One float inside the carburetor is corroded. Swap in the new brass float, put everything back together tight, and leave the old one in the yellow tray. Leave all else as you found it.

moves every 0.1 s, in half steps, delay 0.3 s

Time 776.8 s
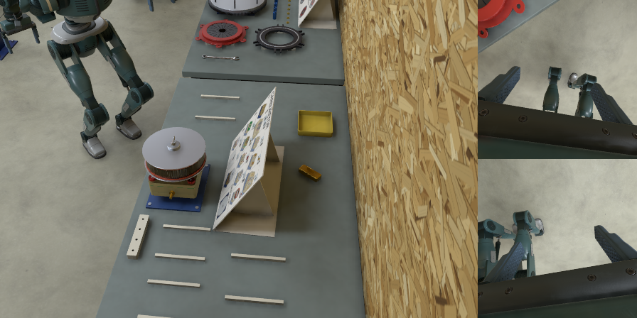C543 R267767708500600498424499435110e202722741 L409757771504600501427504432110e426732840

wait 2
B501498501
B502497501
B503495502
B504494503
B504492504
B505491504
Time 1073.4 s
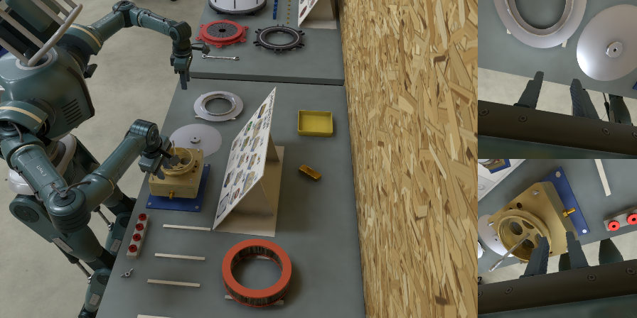C543 R440764516510596526463528411027e401711432 L449766629502600504490504401043e389715679

R510506519504482500500
R505510514502490500500
R503514508
R500514504500498500500
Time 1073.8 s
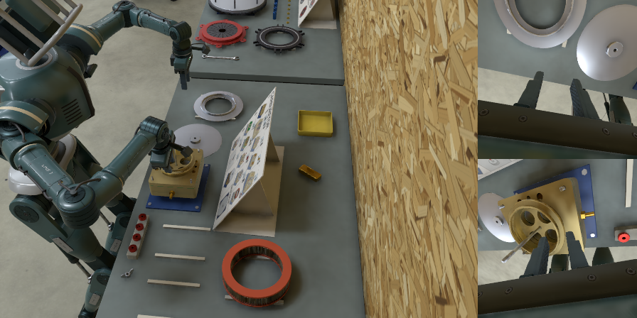C543 R443763522506595532483533407027e405713436 L449766629502600504490504401043e389715679

R500510502
R500506500
hold
hold
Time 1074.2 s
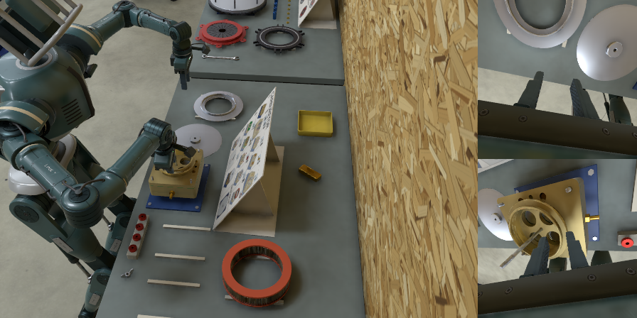C543 R444766523504594533486533407027e407714438 L449766629502600504490504401043e389715679

hold
R500502500
R500504500
R500508500
R500510500
R500514500
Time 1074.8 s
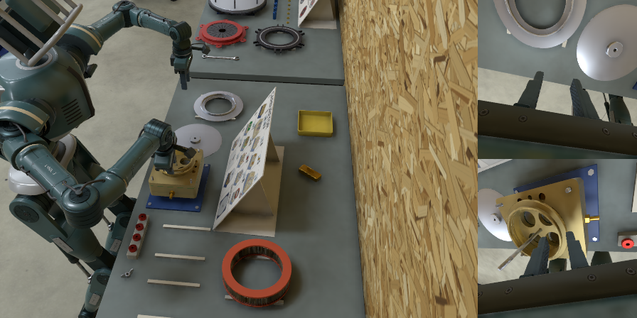C543 R444766523504594533486533407027e407715438 L449766629502600504490504401043e389715679

R500516500
R500516500
R500514500e500486500
R500512500
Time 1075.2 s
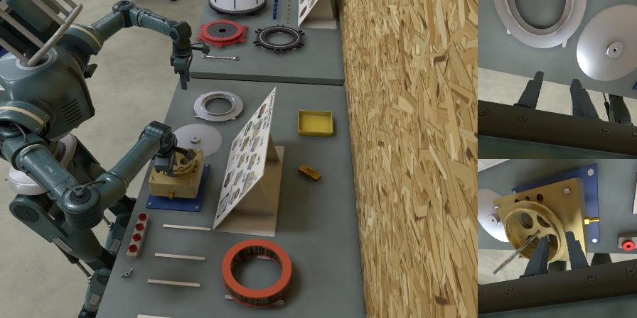C543 R444769523504594533486533407027e407716438 L449766629502600504490504401043e389715679

R500512500
hold
R502504500
hold
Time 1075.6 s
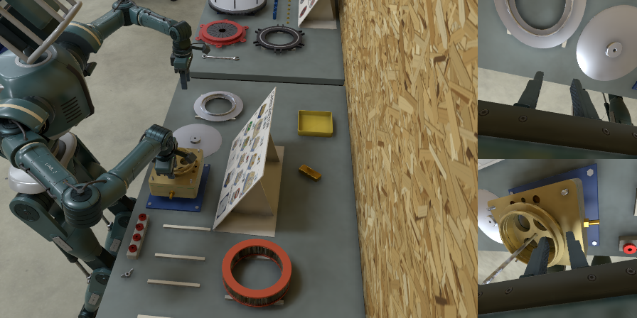C543 R444771523505594533486533407027e407714438 L449765629502600504490504401043e389713679

hold
hold
R500500500500500500472
hold
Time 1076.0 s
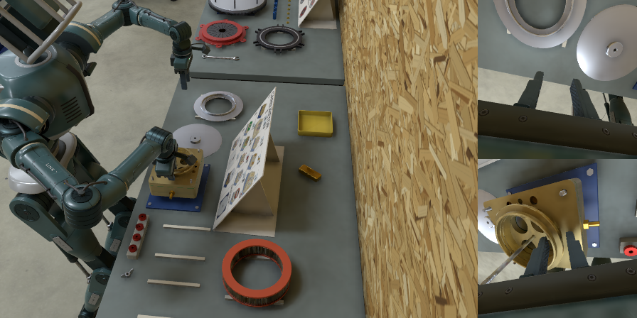C543 R444773523504594533486533407027e407715438 L449766629502600504490504401043e389713679

hold
hold
hold
hold
hold
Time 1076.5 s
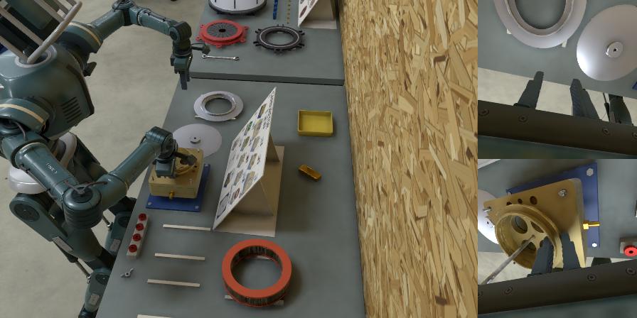C543 R444773523504594533486533407014e407715438 L449766629502600504490504401043e389713679

hold
R500498500
R500498500502500500500
R500496500
R500494500
R500492500
R500490500
R500488502
R500488502
R500490502
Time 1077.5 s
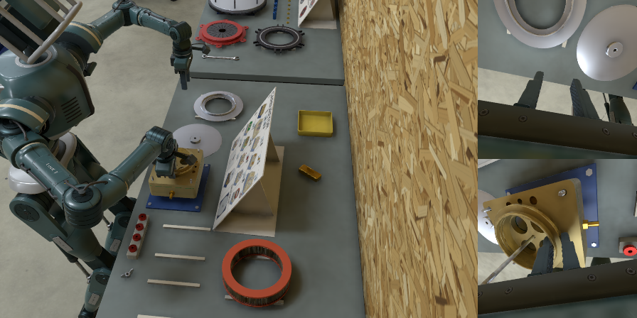C543 R444773523504595532486532406013e407715438 L449766629502600504490504401043e389713679

R500492500
R500492500
hold
hold
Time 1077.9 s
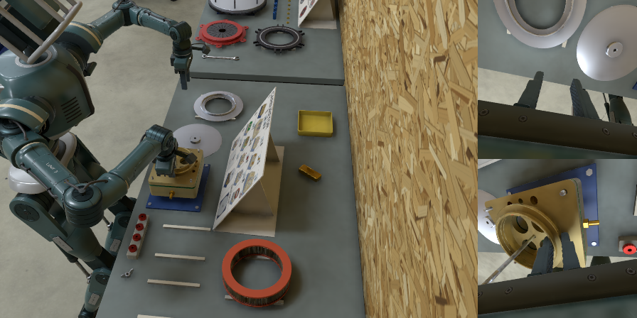C543 R444772523504595531486532406014e407715439 L449766629502600504490504401043e389713679

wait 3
R500494500504500500500
R500494500506500499500
hold
R498494500506500499500
R498492500508500499500
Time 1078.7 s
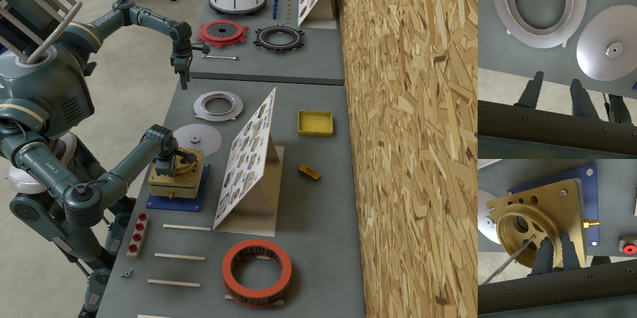C543 R444772523504595532486532406014e407715439 L449766629502600504490504401043e389713679

hold
hold
hold
hold
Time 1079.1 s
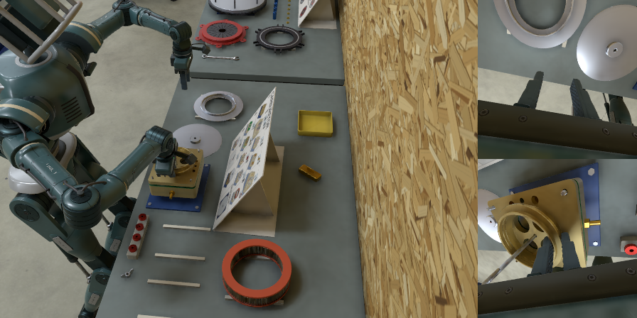C543 R444772523504594535486535407014e406715438 L449766629502600504490504401043e389713679

R500496500504500500500
hold
R498496500
R498498500504500498500
R498500500506500499500
R498502500
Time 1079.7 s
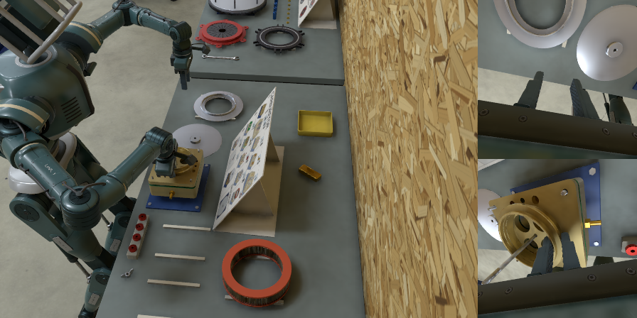C543 R444772523504593536486536408014e406715437 L449766629502600504490504401043e389713679

R500500500504500500500
R500500500504500500500
R500500500
R500500500
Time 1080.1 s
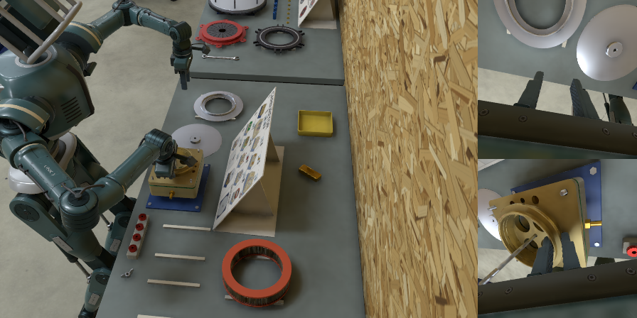C543 R444773523505593537486538408014e405716437 L449766629502600504490504401043e389713679

R500500500502500500500
R500502500504500500514
hold
hold
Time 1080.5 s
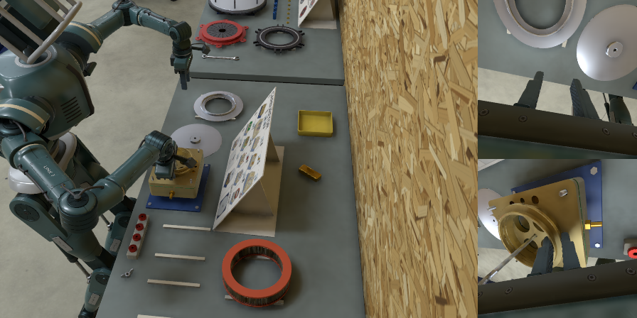C543 R444773523505592538486539409014e405717436 L449766629502600504490504401043e389713679

R498500500500500500500
hold
hold
R500496500496500500500
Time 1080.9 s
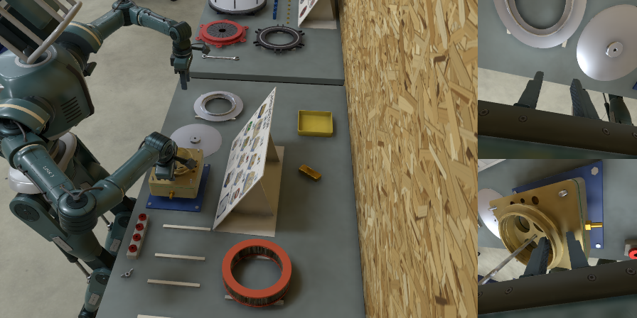C543 R444773523505592540486540409028e404717436 L449766629502600504490504401043e389713679

R500492498492500501500
R500492498490500501500
R500492496490500501529
hold
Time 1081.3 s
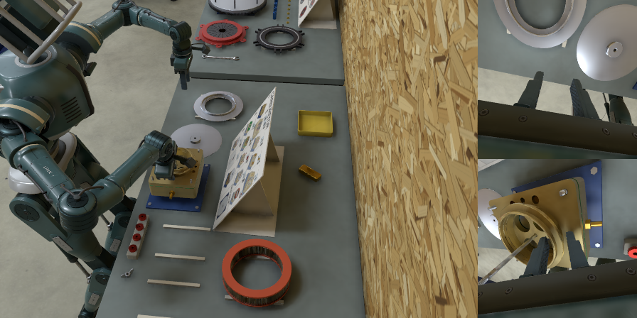C543 R444773523505592538486538409028e405717436 L449766629502600504490504401043e389713679

R500498500
hold
hold
hold
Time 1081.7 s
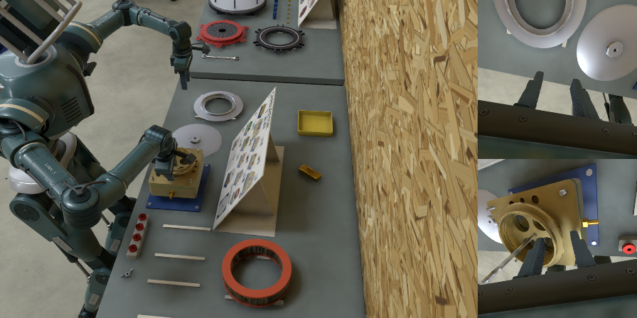C543 R444771523505594533486533407044e406715438 L449766629502600504490504401043e389713679

hold
R500500498
R500502496
R499502494
R499502492
R499504492
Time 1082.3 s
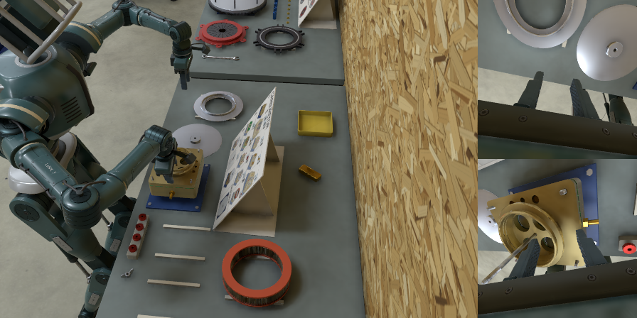C543 R444771523505594533486533407057e406715438 L449766629502600504490504401043e389713679

R499506492
R499510494
R500510496
R500512498
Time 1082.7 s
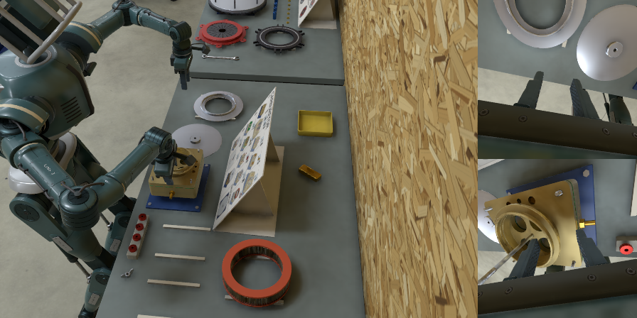C543 R443772521505594533486533407057e405715437 L449766629502600504490504401043e389713679

R500514498
R500512500
R500510500
R500506500
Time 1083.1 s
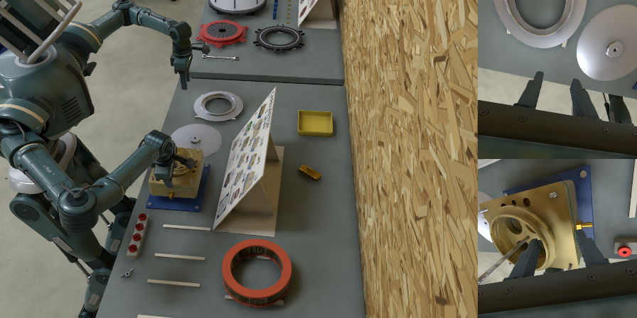C543 R443774520505594533486533407057e405716436 L449766629502600504490504401043e389713679

R502504500
hold
hold
hold
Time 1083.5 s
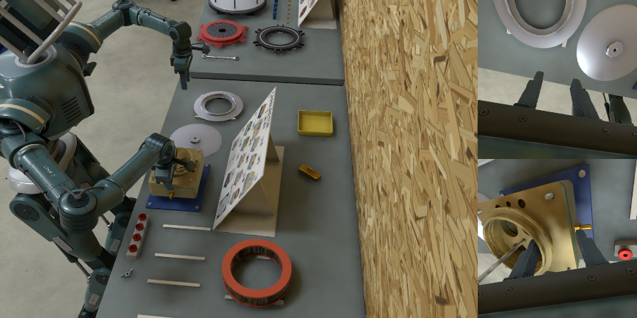C543 R443776520505594533486533407057e405717436 L449766629502600504490504401043e389713679

R500500500500500500494
hold
hold
R500500500500500500494
hold
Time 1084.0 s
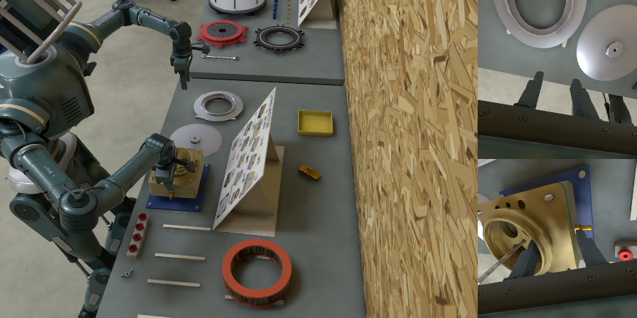C543 R444777520505594533486533407055e405717436 L449766629502600504490504401043e389713679

R500500500500500500494
hold
R500500500502500500494
hold
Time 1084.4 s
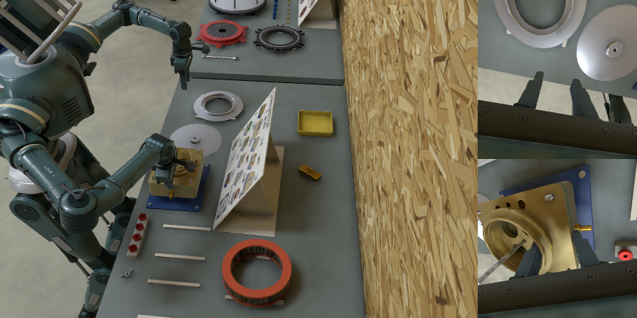C543 R444777520505594533486533407046e405717436 L449766629502600504490504401043e389713679

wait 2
R500498500
hold
R500494502
R500492502
R500490502506500499504
R500488502508500499500
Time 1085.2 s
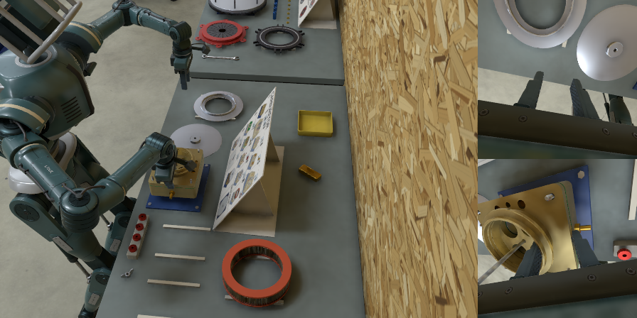C543 R443777520504595531486532406045e405717437 L449766629502600504490504401043e389713679

R500486502508500499504
R500486502
R498488504504500500504
R498498500502500500504
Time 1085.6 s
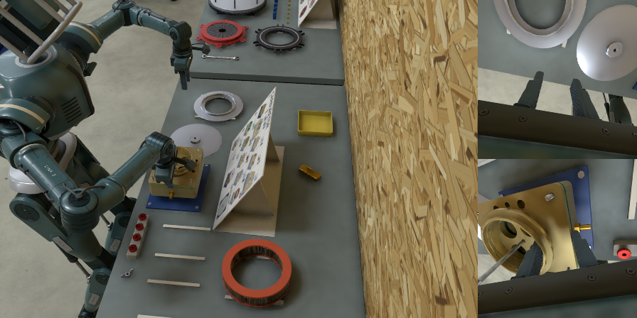C543 R443776520504595532486532406043e405717437 L449766629502600504490504401043e389713679

R500502498500500500504
R500502496500500500504
R498502496500500500504
R497504492498500502504
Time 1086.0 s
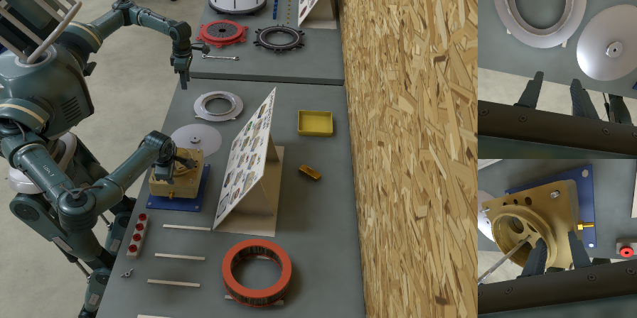C543 R444773521505594535486535407032e404716436 L449766629502600504490504401043e389713679

R497504492498500502504
R497506488496500500504
R497506488496500500504
R496506484496498502504
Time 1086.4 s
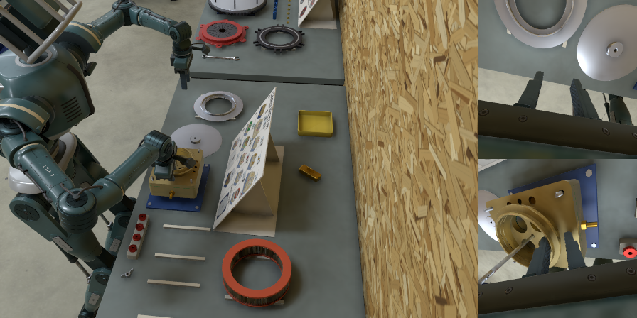C543 R444773522505593536486536408022e404716436 L449766629502600503490504401043e389713679

R496508484496498502504
R496508482494500503504
R496506482494500503514
R497504486494500503504
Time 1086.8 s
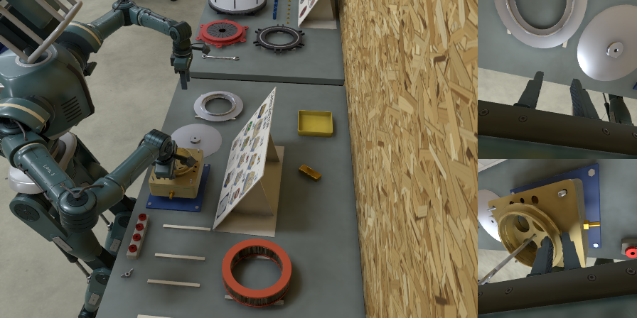C543 R444773523505593537487537408015e405716436 L449766629502600503490504401043e389713679

R498498496496500500514
R500496504494500501500
R498498502
hold
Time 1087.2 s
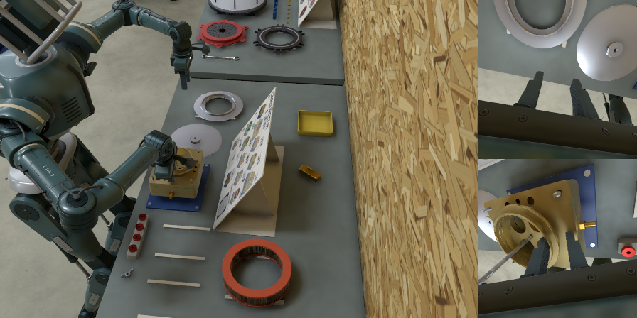C543 R444773521505593535486536408027e404716436 L449766629502600504490504401043e389713679

R500500500
hold
hold
hold
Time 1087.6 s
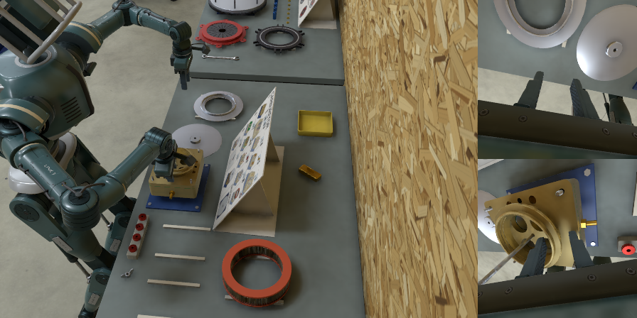C543 R443772522505594533486533407036e406716437 L449766629502600504490504401043e389713679

hold
R500498500
R498494500
R498488500
R498484500
R498480498
R498478498
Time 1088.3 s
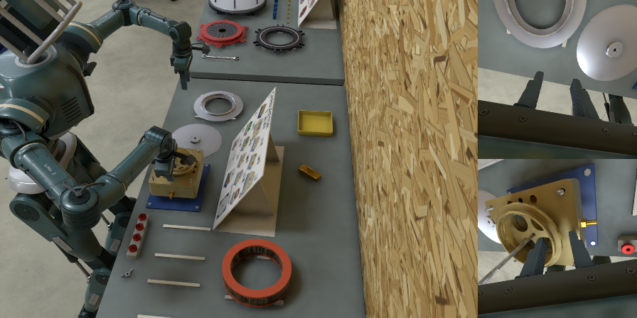C543 R443771522504594533486533407036e406715437 L449766629502600504490504401043e389713679

R498480498500502500500
R498482498498508502504
R498486500498516504500
R496492502498524504500
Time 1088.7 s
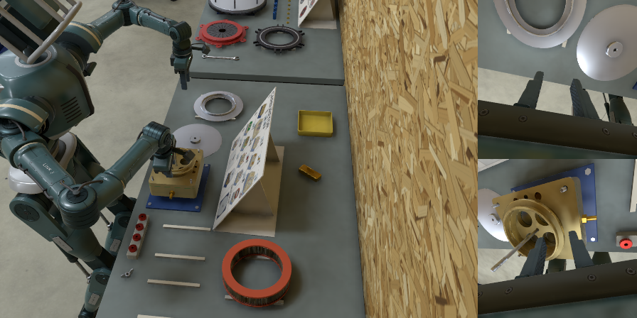C543 R443767522505594533486533407036e406713437 L449766629502600504490504401043e389713679

R496498502497530506500
R496500502497534508500
R498500502497534508500
R496500502497534506500
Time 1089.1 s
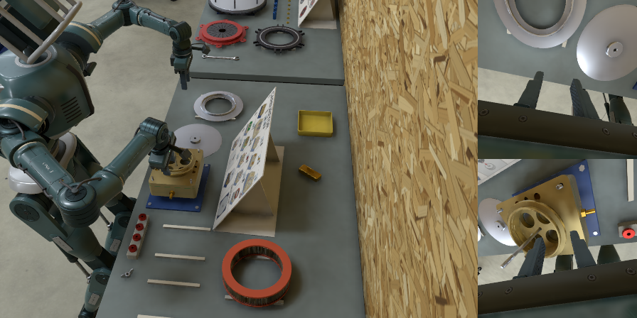C543 R442764522507595531471531409040e406712437 L449766629502600504490504401043e389713679

R496500502499534506500
R496500502499534508500
R496500502499534508500
R496500504501534508504
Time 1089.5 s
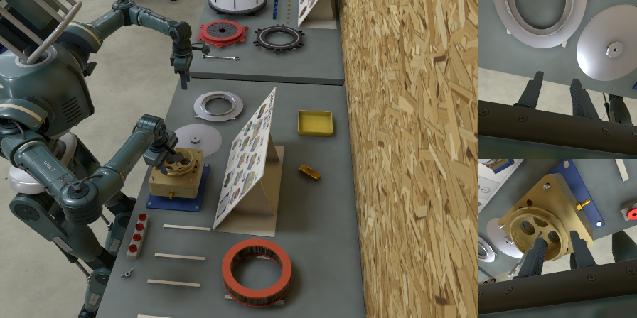C543 R442764523509596527447527420040e407711438 L449766629502600504490504401043e389713679

R496500504501534508500
R496500502501534508500
R496500502501534508500
R494500505503534508500
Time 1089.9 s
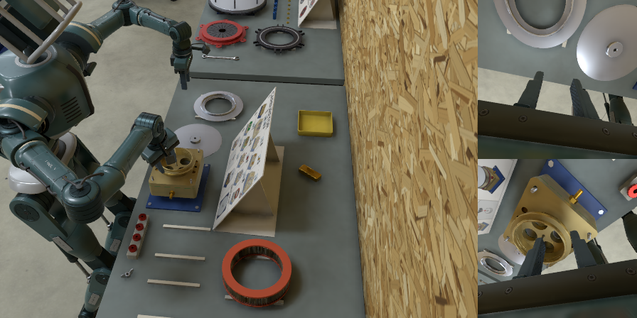C543 R441764524509597524426523437043e408711439 L449766629502600504490504401043e389713679

R494500505503534508500
R496500504503534508500
R498500504505534508500
R496500504505534508500
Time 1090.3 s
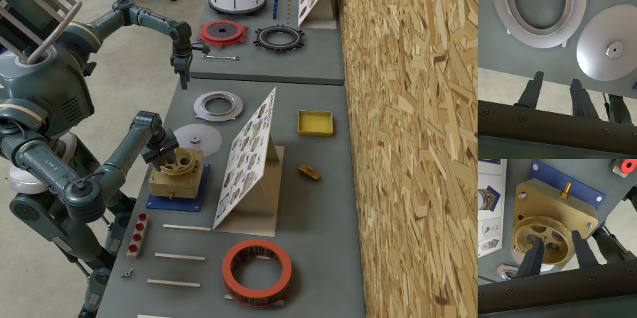C543 R440764525510597523411518459044e409711440 L449766629502600504490504401043e389713679

R496500504505534506500
R496498504505534506504
R496498504505534506500
R496500504507534505500
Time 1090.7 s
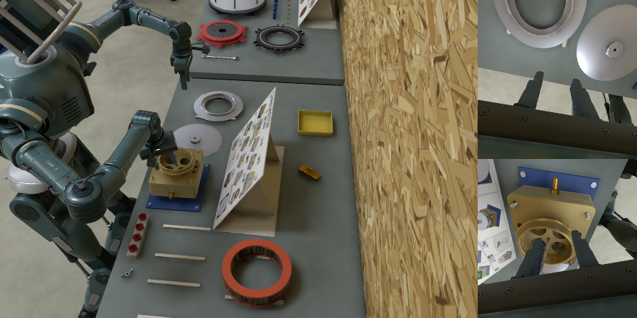C543 R440764525510597523402514485044e409712440 L449766629502600504490504401043e389713679

R496500504507532505500
R496500504507532505500
R496500504506534503500
R496500504506534503500
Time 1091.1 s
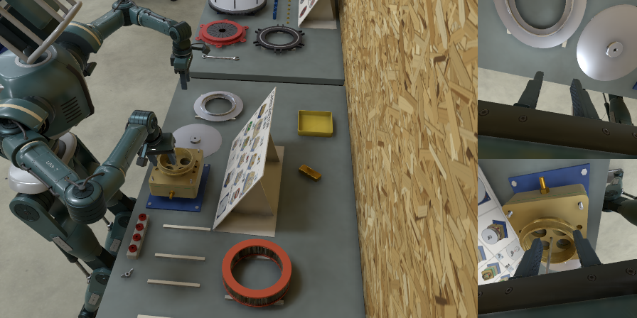C543 R439764527512596524401510511048e409713440 L449766629502600504490504401043e389713679

R498500504506534503500
R498500504508534503500e500480498
R498498504508532501500
R498498504508532501504
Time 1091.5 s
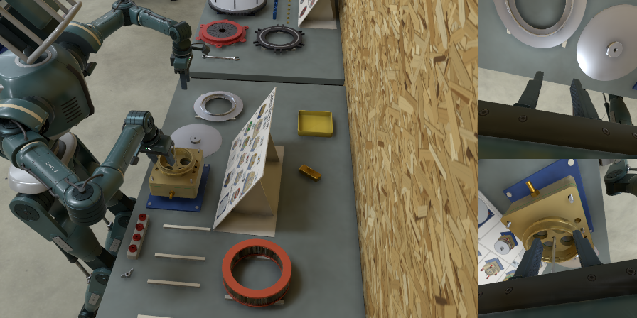C543 R439764527516595525407505537048e409714440 L449766629502600504490504401043e389713679

R496500504508532501500
R498500504508532501500
R501500506506530499500
R505502510506526499500
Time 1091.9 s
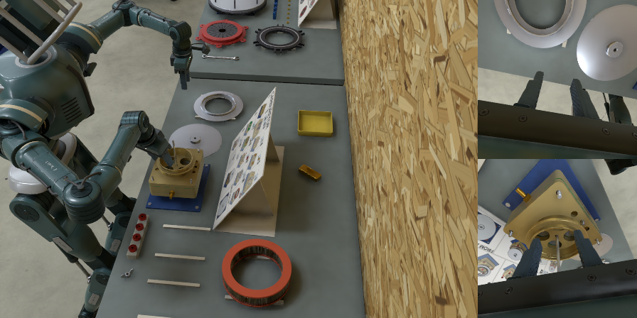C543 R439764528521594527419501559052e408712439 L449766629502600504490504401043e389713679

R511502513504518500500
R518504516502510500500
R524506522500504500503
R526506524
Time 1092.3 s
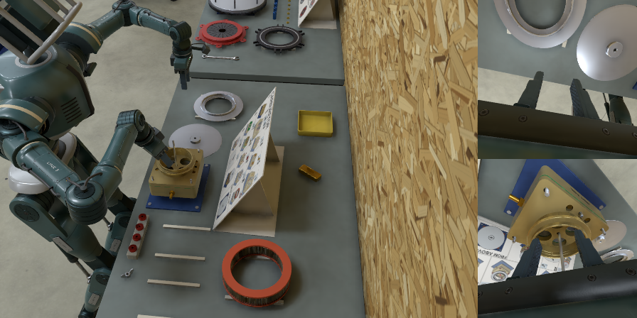C543 R440764530527593526434498575052e409714440 L449766629502600504490504401043e389713679

R522508522500500500496
R520510518
R513512511
R507516505
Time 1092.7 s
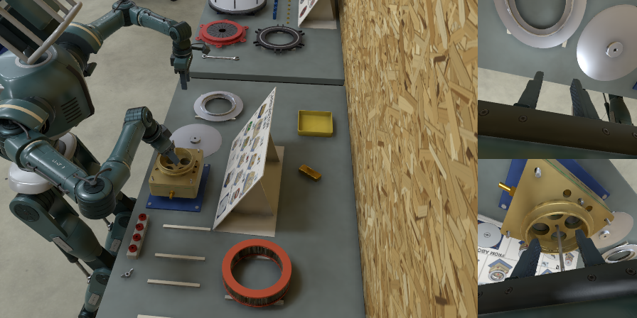C543 R445765535527593526436498577054e413715445 L449766629502600504490504401043e389713679

R504518504
R502518502
R500516500
R500514500
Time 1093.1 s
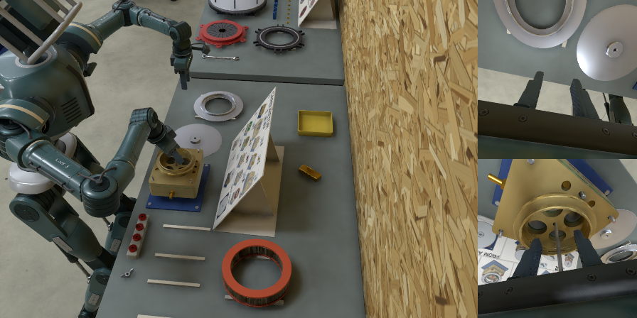C543 R447768537527593526436497577050e415716448 L449766629502600504490504401043e389713679

R500510500
R500506500
hold
hold
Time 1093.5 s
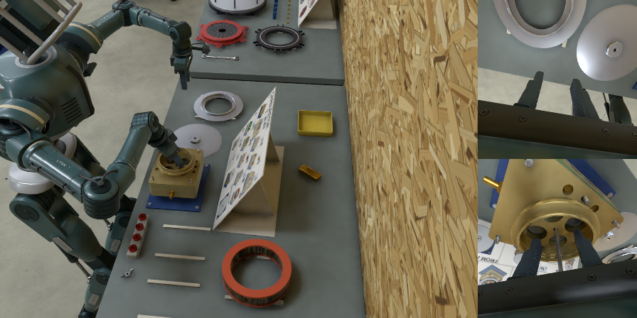C543 R447772537528593526436497577050e415718448 L449766629502600504490504401043e389713679

hold
R500502500
hold
R500504500
R500508500
R500510500
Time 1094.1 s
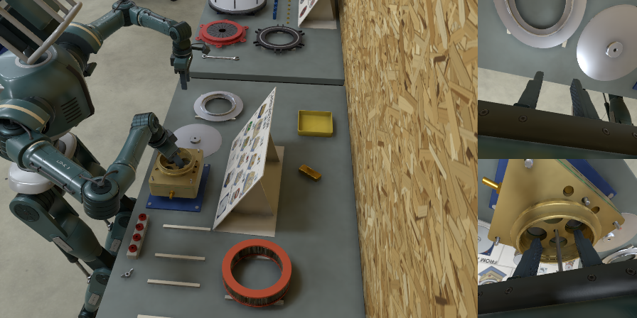C543 R447772537528593526436497577050e415719448 L449766629502600504490504401043e389713679

R500510500
R500508500
R500508500
R500510500
